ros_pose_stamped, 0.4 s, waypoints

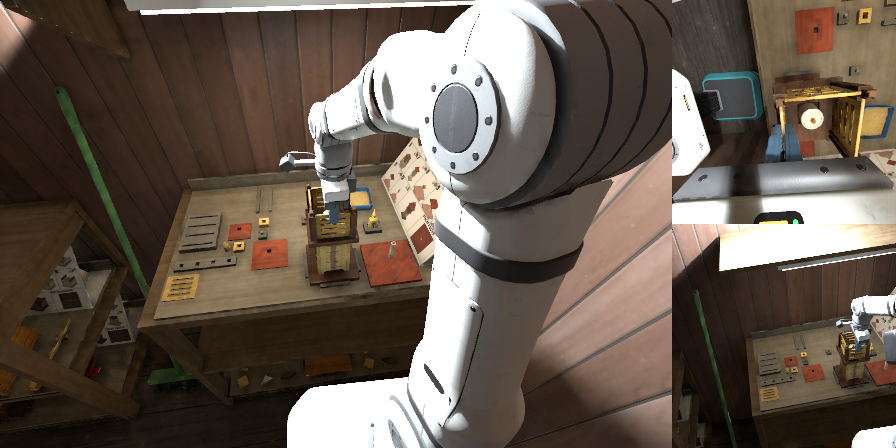R 470 103 257, 0 1 -100, 100 3 0, 3. Head -6 46. Camera 3 142 722, 69 -7 -72, -10 -100 0
pose: {position: {x: 0.4698, y: 0.1032, z: 0.2568}, orientation: {x: -0.696, y: -0.718, z: -0.002, w: 0.002}}
gripper: {position: 0.0032}
head: {pan: -0.097, tilt: 0.809}

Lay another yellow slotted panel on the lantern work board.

pose: {position: {x: 0.4701, y: 0.1032, z: 0.2628}, orientation: {x: -0.696, y: -0.718, z: -0.002, w: 0.002}}
gripper: {position: 0.0046}
head: {pan: -0.097, tilt: 0.808}
